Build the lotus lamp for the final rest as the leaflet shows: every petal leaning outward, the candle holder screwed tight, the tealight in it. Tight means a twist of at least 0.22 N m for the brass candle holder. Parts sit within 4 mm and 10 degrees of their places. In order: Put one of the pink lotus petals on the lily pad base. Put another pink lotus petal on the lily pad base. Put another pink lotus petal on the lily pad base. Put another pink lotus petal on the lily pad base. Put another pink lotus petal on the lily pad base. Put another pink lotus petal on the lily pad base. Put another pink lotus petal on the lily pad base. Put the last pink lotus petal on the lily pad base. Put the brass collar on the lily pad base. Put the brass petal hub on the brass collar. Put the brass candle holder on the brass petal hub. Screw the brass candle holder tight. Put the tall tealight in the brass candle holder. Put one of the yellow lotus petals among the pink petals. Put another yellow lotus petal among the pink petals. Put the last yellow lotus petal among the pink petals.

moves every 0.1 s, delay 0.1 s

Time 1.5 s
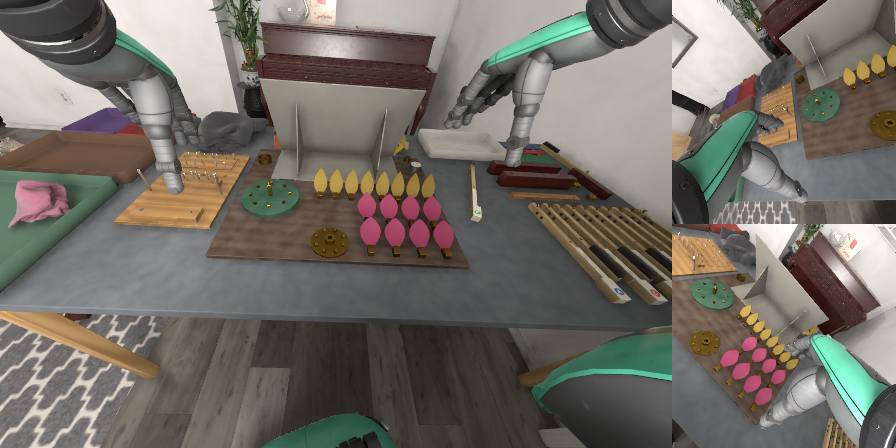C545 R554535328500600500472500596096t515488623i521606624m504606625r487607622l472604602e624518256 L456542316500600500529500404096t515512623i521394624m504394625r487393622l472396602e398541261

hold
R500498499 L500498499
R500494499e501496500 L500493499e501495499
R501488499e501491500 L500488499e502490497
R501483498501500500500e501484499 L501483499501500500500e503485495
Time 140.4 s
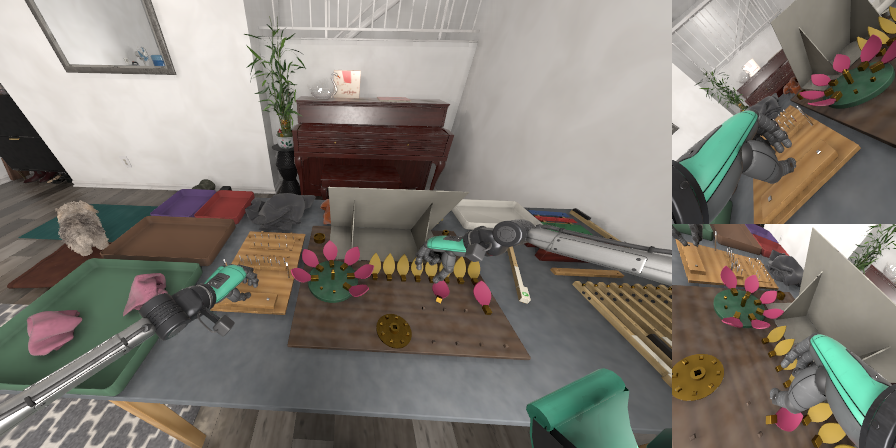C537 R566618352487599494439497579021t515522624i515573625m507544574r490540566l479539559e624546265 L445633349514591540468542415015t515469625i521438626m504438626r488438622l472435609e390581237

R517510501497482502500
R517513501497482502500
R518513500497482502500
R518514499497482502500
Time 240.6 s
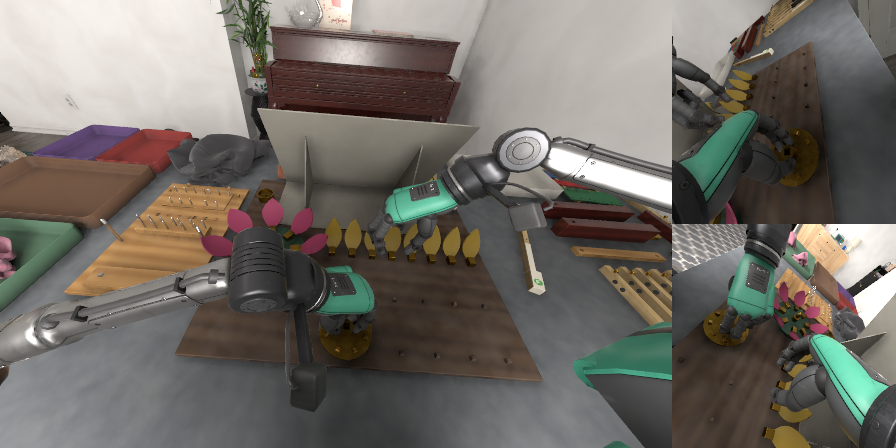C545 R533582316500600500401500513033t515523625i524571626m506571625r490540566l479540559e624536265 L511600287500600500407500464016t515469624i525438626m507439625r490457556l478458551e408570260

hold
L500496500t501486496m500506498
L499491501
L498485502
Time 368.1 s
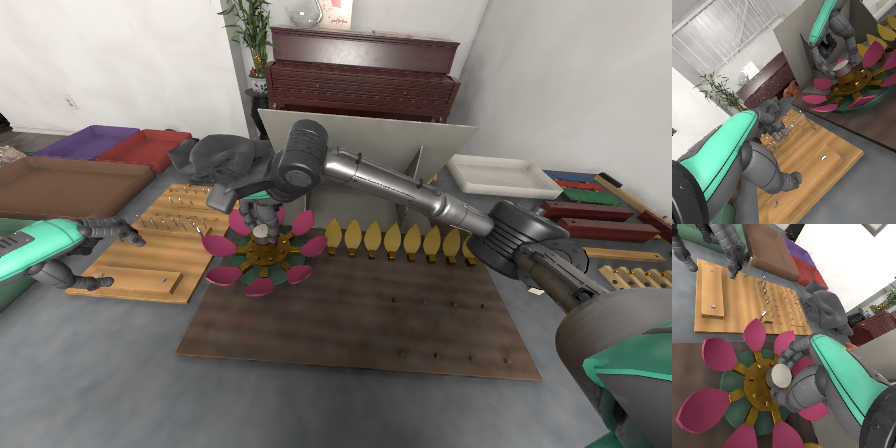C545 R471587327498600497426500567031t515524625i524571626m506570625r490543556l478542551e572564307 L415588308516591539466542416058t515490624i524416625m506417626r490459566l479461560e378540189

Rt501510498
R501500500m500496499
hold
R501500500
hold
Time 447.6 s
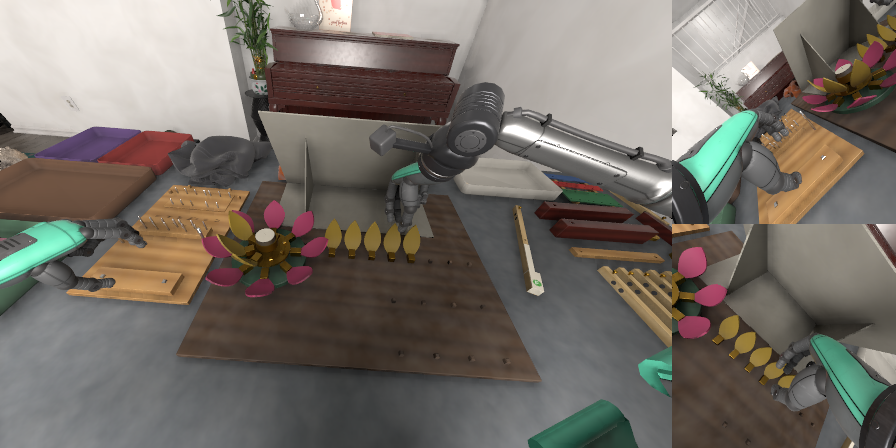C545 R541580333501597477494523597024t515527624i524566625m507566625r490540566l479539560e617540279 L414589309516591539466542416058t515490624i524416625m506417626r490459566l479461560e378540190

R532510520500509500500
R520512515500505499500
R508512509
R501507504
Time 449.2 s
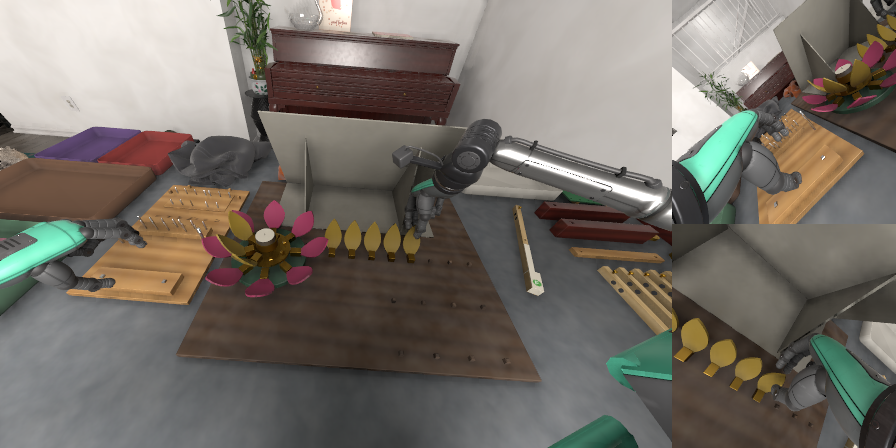C545 R552595339498594465505535594024t515527624i524566625m507566625r490540566l479539560e618542278 L414589309516591539466542416058t515490624i524416625m506417626r490459566l479461560e378540190

R500513496491500500500
R500510496493500501500
R500506497496500501500
R500502499498500500500
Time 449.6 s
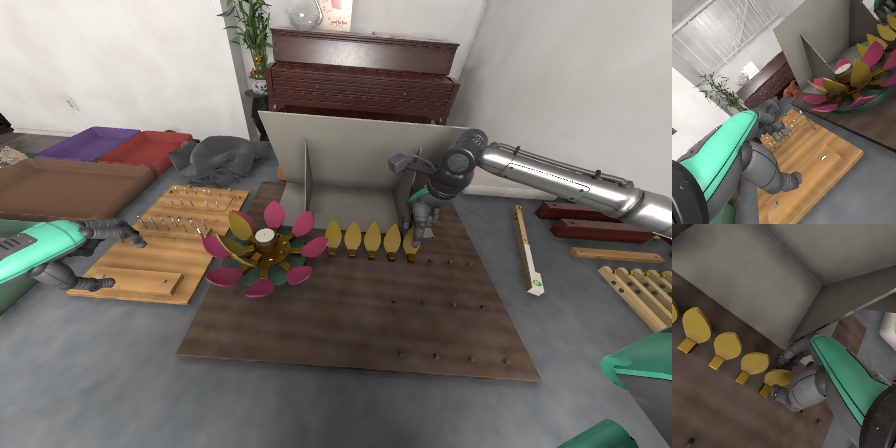C545 R552600337497590456504544590024t515527624i524566625m507566625r490540566l479539560e617544279 L414589309516591539466542416058t515490624i524416625m506417626r490459566l479461560e378540189

hold
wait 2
Rt500505500i500496500m500496500
hold
Ri500496500m500496500
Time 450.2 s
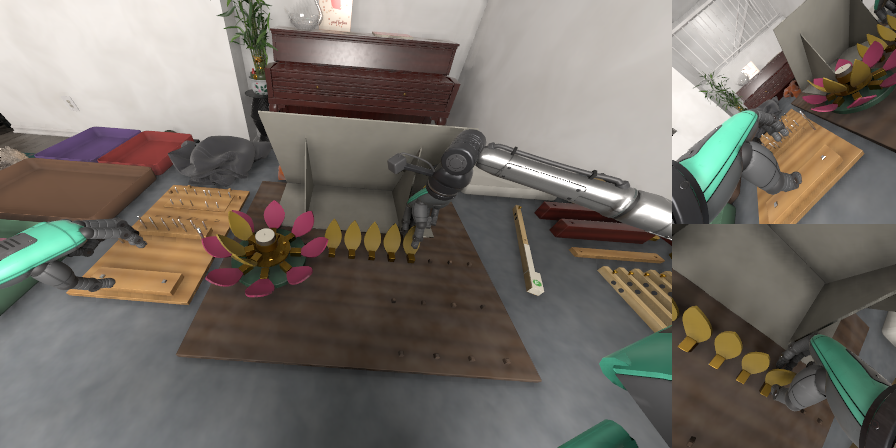C545 R552600337498589455504545589022t515528624i524565625m507565625r490540566l479539560e616544280 L414589309516591539466542416058t515490624i524416625m506417626r490459566l479461560e378540190

Rt500504500i500496500m500495500
Rt500504500i500496500
Ri500496500m499495500
Rt499504500i500496500m499495500
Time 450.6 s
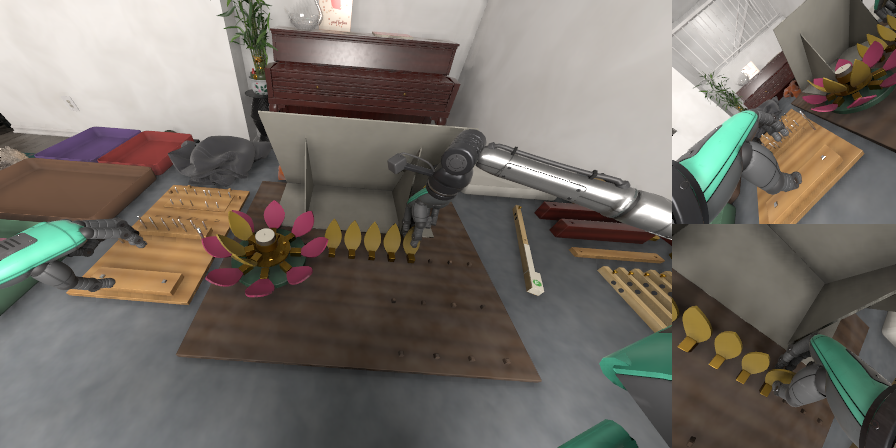C545 R552600337498589455504545589009t516534624i524559625m507558625r490540566l479539560e616544280 L414589309516591539466542416058t515490624i524416625m506417626r490459566l479461560e378540190

Rt499504500i500496500m500495500
Rt500504500i500496500m500495500
Rt500504500i500496500m501500500
Rt500499500i500495500m500501500
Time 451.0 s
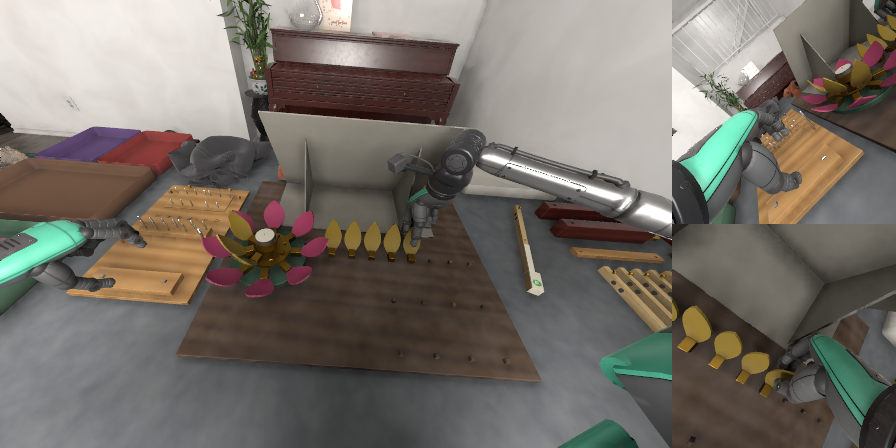C545 R552600337498589455505545589001t515538625i524555625m506554626r490540566l479539560e616544280 L414589309516591539466542416058t515490624i524416625m506417626r490459566l479461560e378540190

Rt501513496i499495498m499493497r500500499l500500499
Rt503526488i497489494m498486493r500500497l501500497
Rt505536481i496485492m498482490
Ri496484492r500500497l501501497
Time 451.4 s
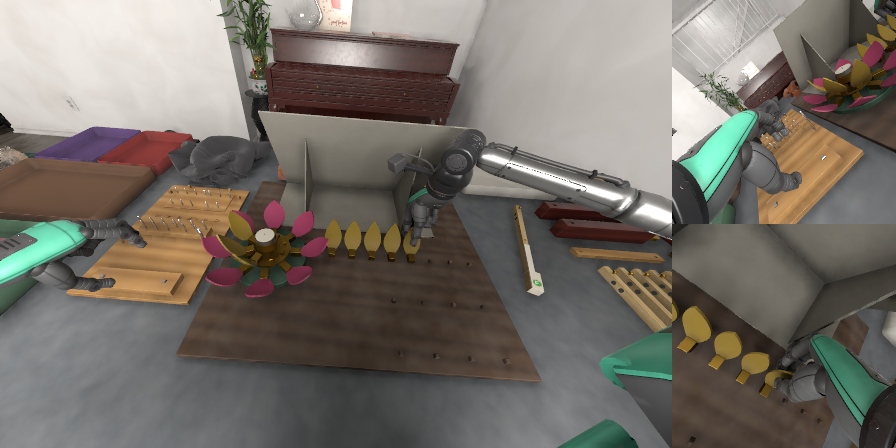C545 R552600337498589455505545589000t515539624i524553625m505553625r490540564l479539559e616544280 L414589309516591539466542416058t515490624i524416625m506417626r490459566l479461560e378540190

Rt505533482r500500497l501501497
R499498500
R498497500i492486493r500501497l500500498
R498495500
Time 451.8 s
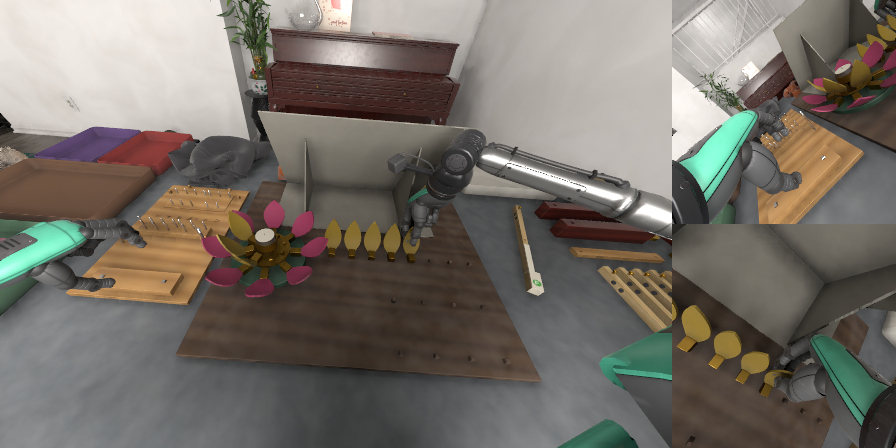C545 R552600337498589455505545589000t516540624i528552624m507553625r490540561l479540555e616544280 L414589309516591539466542416058t515490624i524416625m506417626r490459566l479461560e378540189

R499494500r500501497l500500498
R499494500
R499494500i499483492r500501498l500501498
R500493499
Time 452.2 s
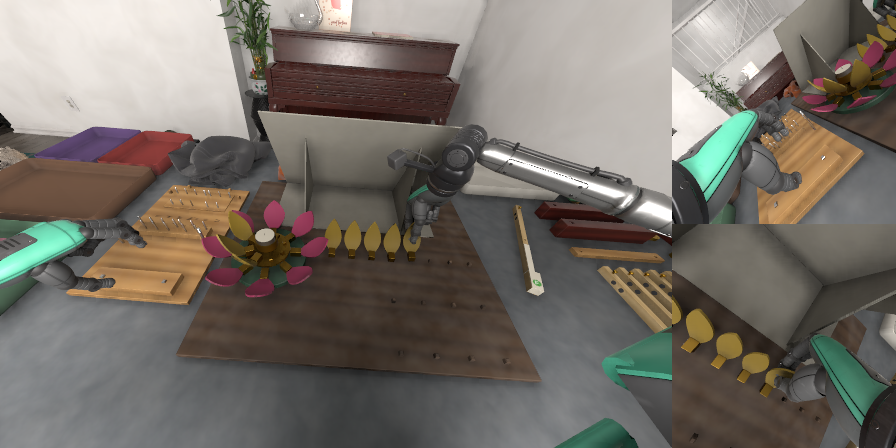C545 R551597337498589455504545589000t516540624i521554625m507552625r490541558l479540552e616544280 L414589309516591539466542416058t515490624i524416625m506417626r490459566l479461560e378540190

R500493499
R500494500t503533482m498486491r500501499l500501499
R500496500
Rt502533482i501482491
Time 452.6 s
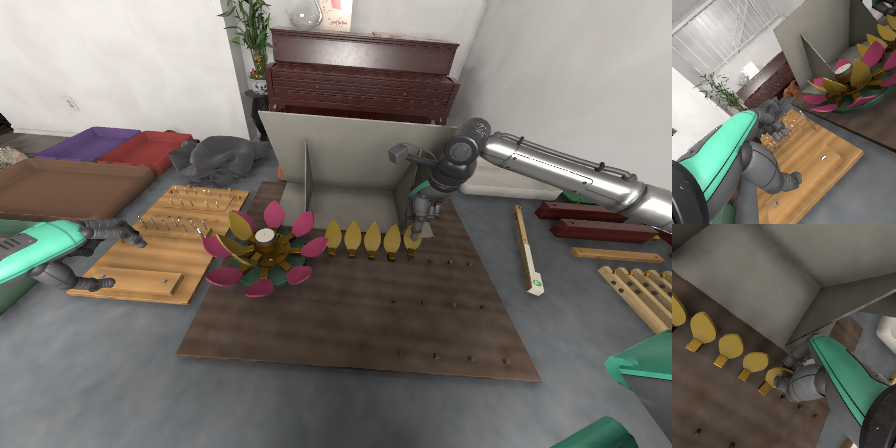C545 R551595337498589455504545589000t516540624i518554625m506551624r490542556l478541551e616543280 L414589309516591539466542416058t515490624i524416625m506417626r490459566l479461560e378540190

hold
hold
R499499494500499501500t501533482i496485493m499484491
R498498486500498503500
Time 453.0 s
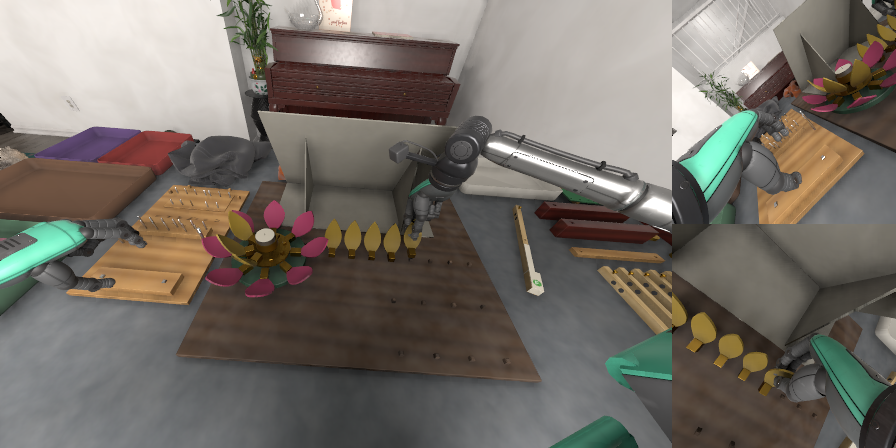C545 R551595337498589455504545589000t516540624i525553624m506553625r490543556l478541551e616543280 L414589309516591539466542416058t515490624i524416625m506417626r490459566l479461560e378540189

R497497478500496505500
R496497474500495506500
R488496476499495505500
R480495482499495503500
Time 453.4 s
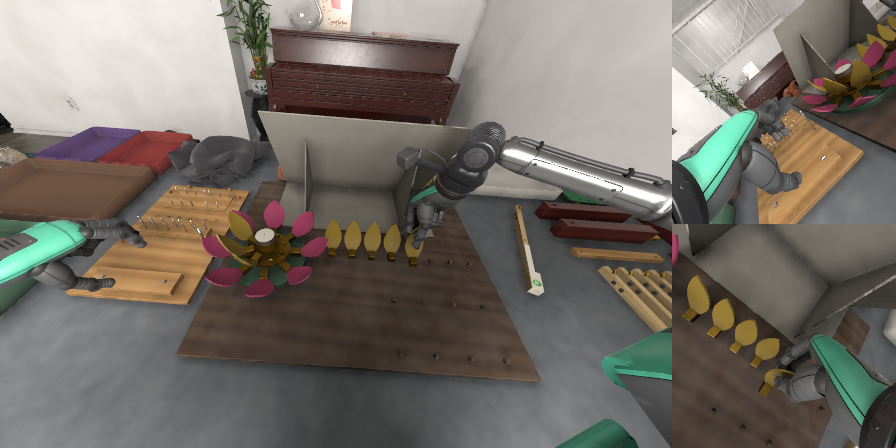C545 R550594329494589455497545589000t516540624i525553625m506553625r490543556l478541551e620541274 L414589309516591539466542416058t515490624i524416625m506417626r490459566l479461560e378540190

R473496488500494501500
R469497493500494501500e488505521
R467497495499495501500e485504524
R468495495500495500500
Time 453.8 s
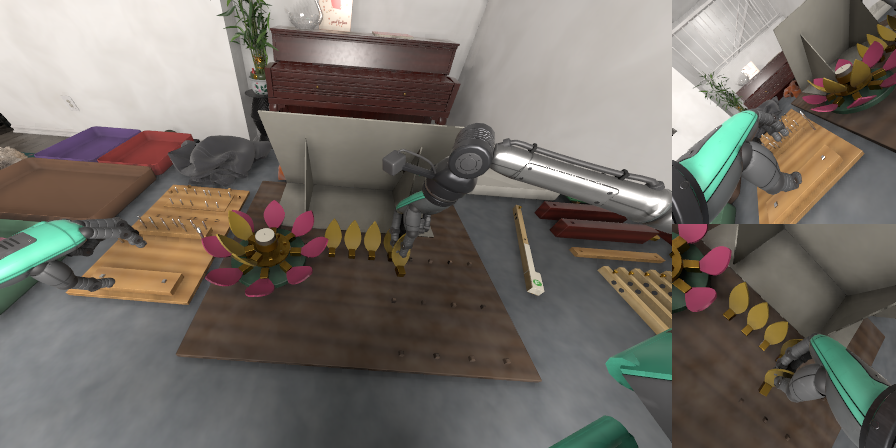C545 R539592323496589454488545589000t516540624i525553625m506553625r490543556l478541551e618541278 L415588308516591539466542416058t515490624i524416625m506417626r490459566l479461560e378540189

R470493496500495500500
R471492497500495500500
R471488500500495500500
R471486502500495500500
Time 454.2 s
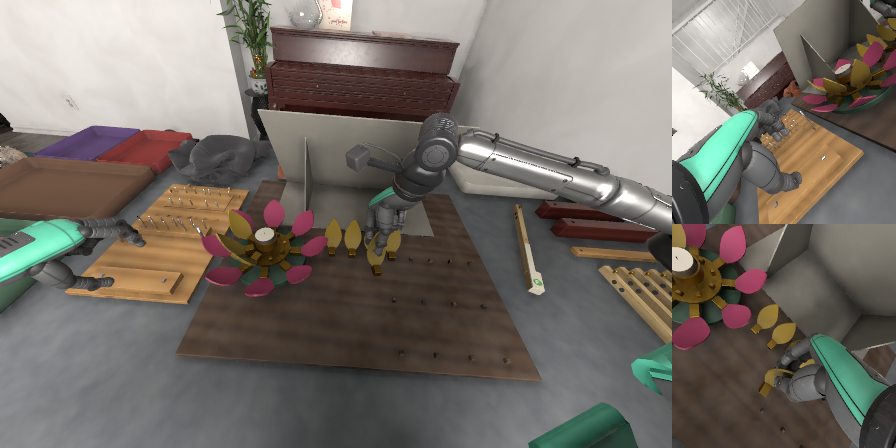C545 R526589321499589454481545587000t516540624i525553625m506553625r490543556l478541551e610544289 L414588308516591539466542416058t515490624i524416625m506417626r490459566l479461560e378540189

R472484502500495500500
R474483502500495501500t501532482i495485493
R475483503500495501500
R475484505500495500500
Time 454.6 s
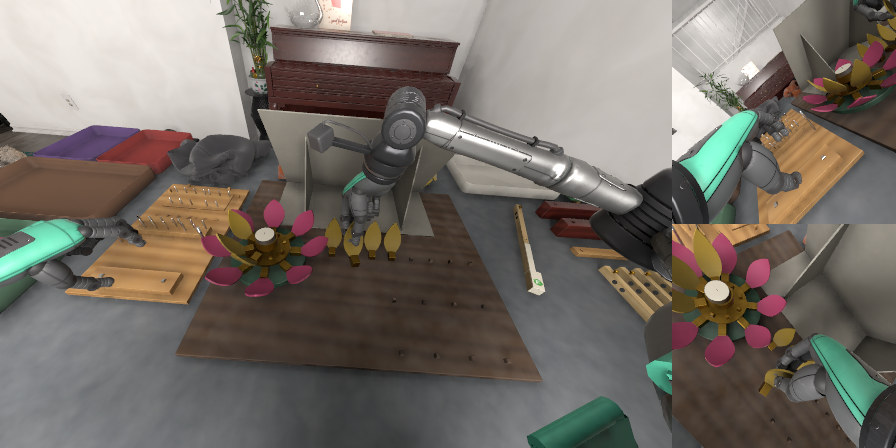C545 R513582322503589454474545585000t515541624i524553625m506553625r490543556l478541551e597544300 L415588308516591539466542416058t515490624i524416625m506417626r490459566l479461560e378540189

R472489508500496500500e472494517
R470493511500496500500t501532483i497483492
R469496512500495500500
R470497513501495500500
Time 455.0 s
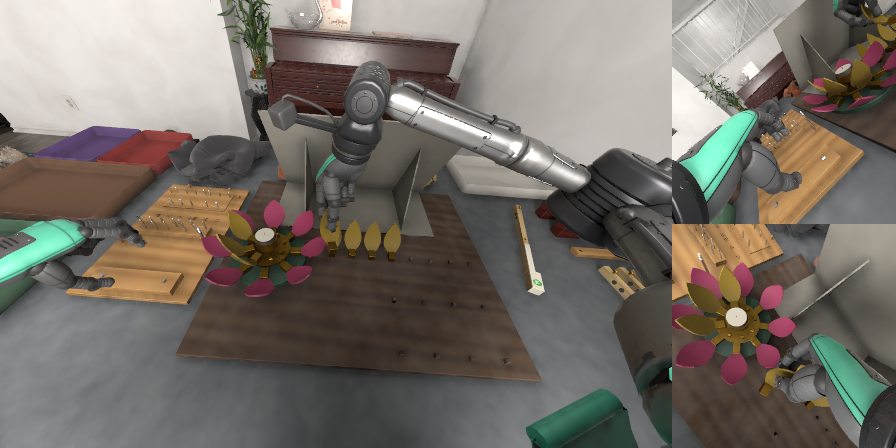C545 R502578326506589454469545584000t515541623i522554625m506553625r490543556l478541551e588542306 L414588309515591539466542416058t515490624i524416625m506417626r490459566l479461560e378540189

R470497514501495501500
R470497513500496501500
R471498514500496500500
R472499515501495500500
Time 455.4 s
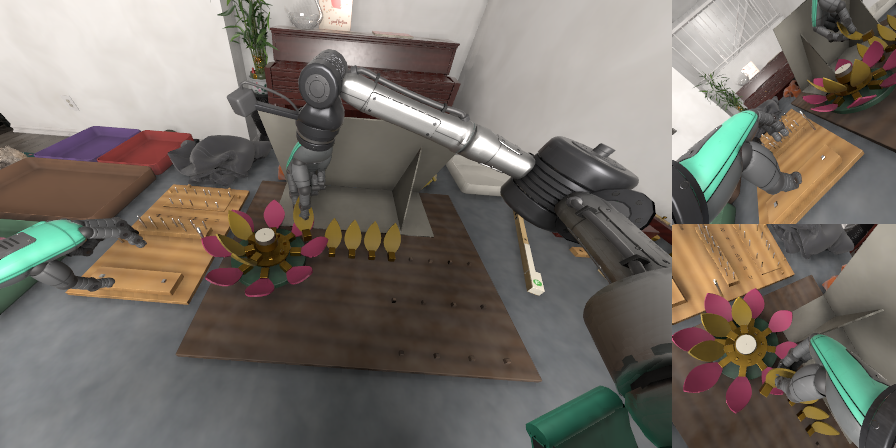C545 R487576332510588454462546580000t514541623i521554625m505553625r490543556l478541551e570542312 L414588308515591539466542416058t515490624i524416625m506417626r490459566l479461560e378540189

R472499514503496501500
R472498514504496502500
R472498513504496502500
R473500512504497502500
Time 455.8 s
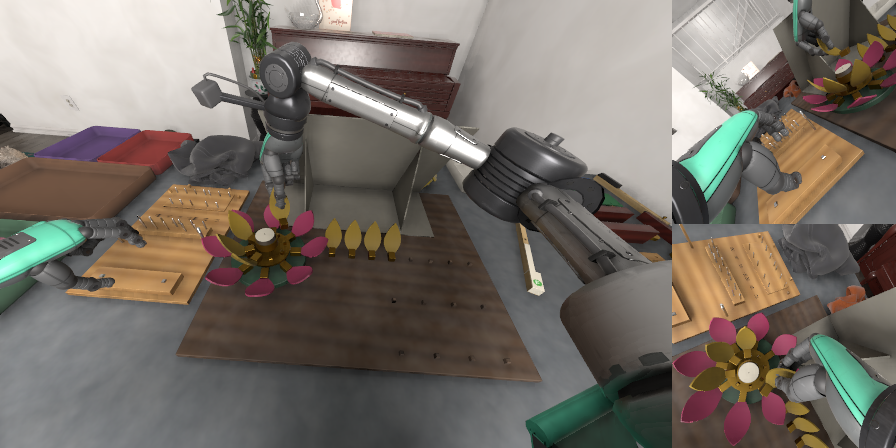C545 R476576338512590458457543579000t514541623i521554625m505553625r490543556l478541551e561541313 L414588308515591539466542416058t515490624i524416625m506417626r490459566l479461560e378540189

R476504510503498501500t501531484m499483490
R482508508502498501500e484498500
R490509505502499501500
R498508501
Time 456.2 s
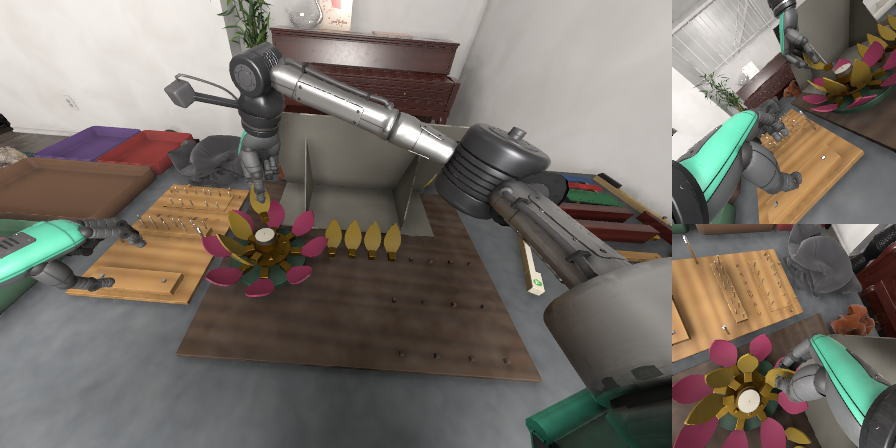C545 R466578343512592462453539579000t514540624i521554625m506552625r490543556l478541551e550540313 L415588308516591539466542416058t515490624i524416625m506417626r490459566l479461560e378540189

hold
R501501499
R500500500
Rt500532483
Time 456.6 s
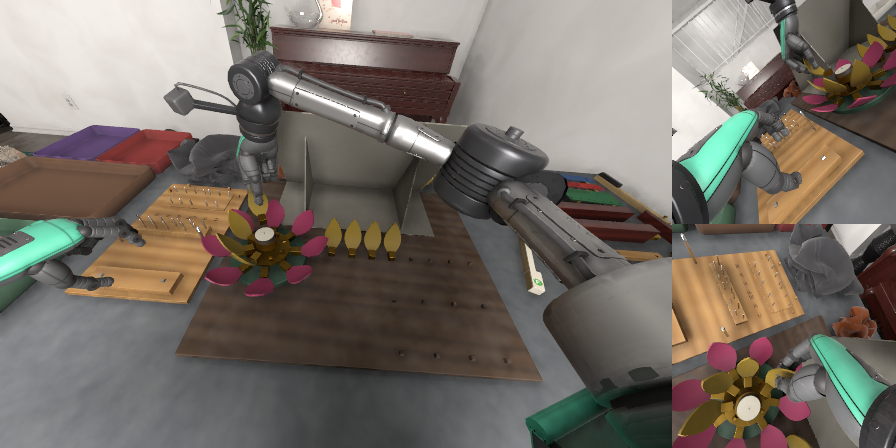C545 R465580343512592462453539579000t514540624i521554625m507552625r490543556l478541551e551540313 L415588308516591539466542416058t515490624i524416625m506417626r490459566l479461560e378540189

hold
hold
R501502500499500499500
R501506500499501499500
R500507499499502499500
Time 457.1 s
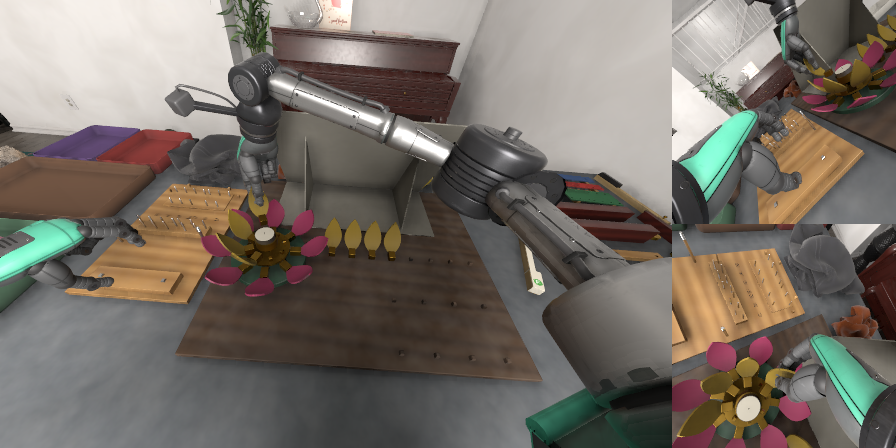C545 R466581343513591462453540579000t514540624i521554625m507552625r490543556l478541551e550540313 L415588308516591539466542416058t515490624i524416625m506417626r490459566l479461560e378540189

R500507499499502498500
R501506500498501498500
R501506500498501498500
R500506500
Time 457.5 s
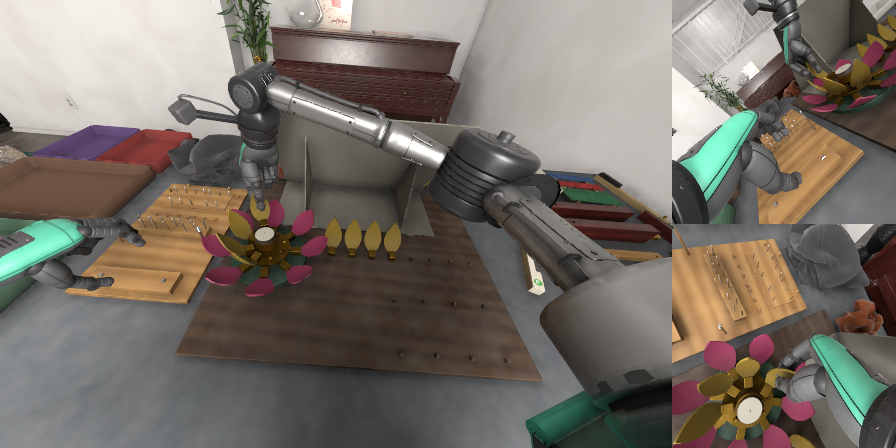C545 R466584343514590459457543579000t514540624i521554625m507552625r490543556l478541551e549542313 L415588308516591539466542416058t515490624i524416625m506417626r490459566l479461560e378540189

R500507500499501499500
R500507501499502499500
R500507501499502499500
R500504501499501499500
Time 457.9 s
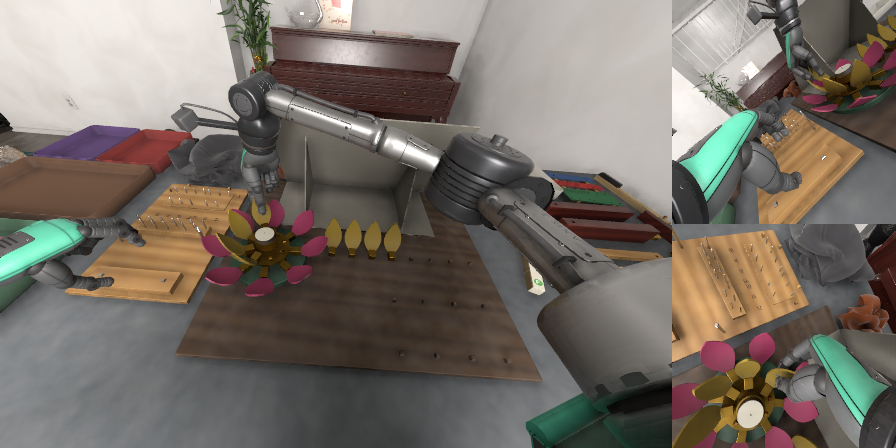C545 R466587343514589458459544579000t514540624i521554625m507552625r490543556l478541551e548543313 L415588308516591539466542416058t515490624i524416625m506417626r490459566l479461560e378540189

Rt499531484
hold
hold
R499499500
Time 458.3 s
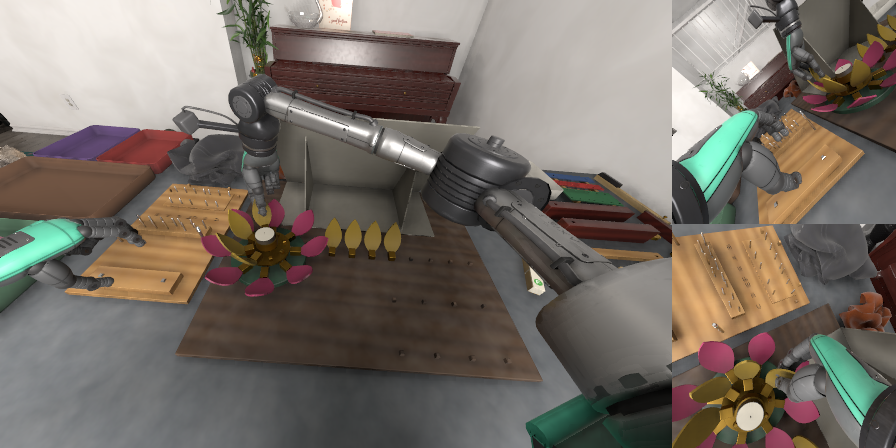C545 R466588344515589457459545579000t514540624i521553625m507552625r490543556l478541551e547543313 L415588308516591539466542416058t515490624i524416625m506417626r490459566l479461560e378540189

R498499499
hold
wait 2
R500500500
R500501500
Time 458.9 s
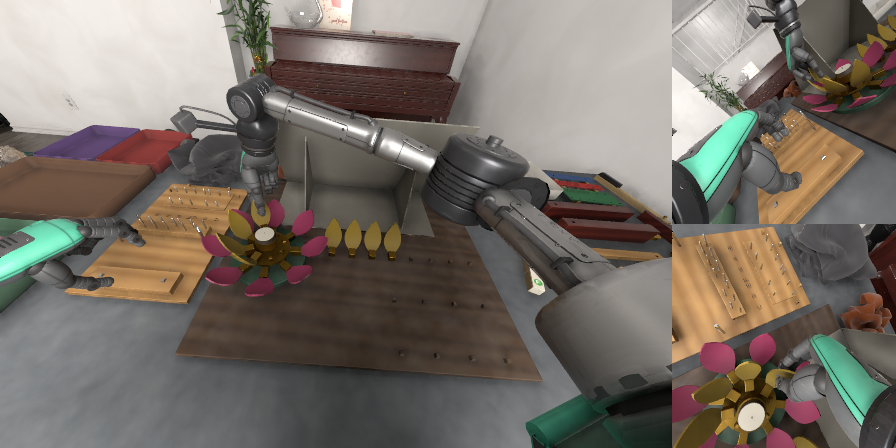C545 R465588344515589457459545579000t514540624i521553625m507552625r490543556l478541551e547543313 L415588308516591539466542416058t515490624i524416625m506417626r490459566l479461560e378540189

R500502499
hold
R500501500
R500502500
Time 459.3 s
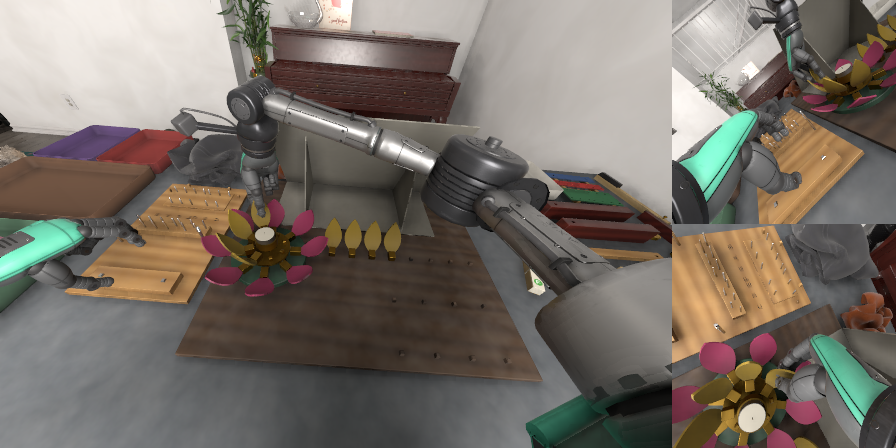C545 R465588343515589457459545579000t514540624i521553625m507552625r490543556l478541551e547543313 L415588308516591539466542416058t515490624i524416625m506417626r490459566l479461560e378540189

R500502499
R500503499
hold
hold
